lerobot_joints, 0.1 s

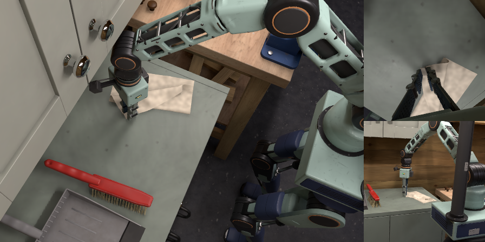R joints -10 47 7 84 -6 49 -39, 586 141 22, 1 0 -100, 84 -54 0, 16. Torso joints 405. Camera 348 583 981, 8 -44 -89, -92 -38 10
{"j1.pos": -9.9, "j2.pos": 46.6, "j3.pos": 6.6, "j4.pos": 84.1, "j5.pos": -6.3, "j6.pos": 49.3, "j7.pos": -38.7, "grip.pos": 12, "t1.pos": 405.0}

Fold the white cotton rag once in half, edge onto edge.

{"j1.pos": -9.7, "j2.pos": 47.7, "j3.pos": 6.5, "j4.pos": 82.7, "j5.pos": -6.4, "j6.pos": 50.1, "j7.pos": -38.9, "grip.pos": 6, "t1.pos": 404.8}
